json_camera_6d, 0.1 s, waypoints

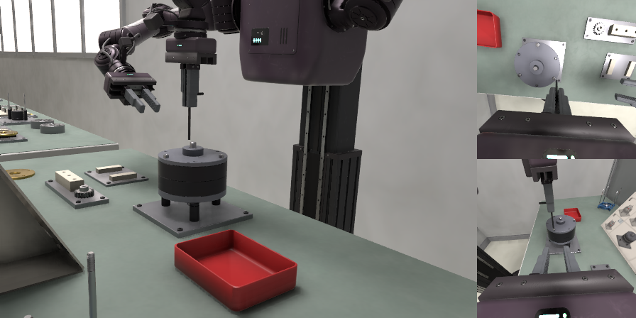R -205 -119 955, 57 59 -57, -76 11 -64, 28. L -98 -116 844, -4 97 22, -65 -19 73, 5. Base. Camera 293, 4 -97 -22
{"right": {"position": [-0.205, -0.119, 0.955], "rotation": [0.316, -0.797, -0.514, -0.758, 0.114, -0.643], "gripper": 0.028}, "left": {"position": [-0.098, -0.116, 0.844], "rotation": [-0.756, 0.118, -0.644, -0.654, -0.195, 0.731], "gripper": 0.005}, "base": [0.000, 0.000, 0.000]}

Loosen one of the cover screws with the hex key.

{"right": {"position": [-0.208, -0.120, 0.956], "rotation": [0.337, -0.776, -0.533, -0.757, 0.113, -0.643], "gripper": 0.028}, "left": {"position": [-0.095, -0.114, 0.838], "rotation": [-0.749, 0.119, -0.652, -0.662, -0.186, 0.726], "gripper": 0.000}, "base": [0.000, 0.001, 0.000]}
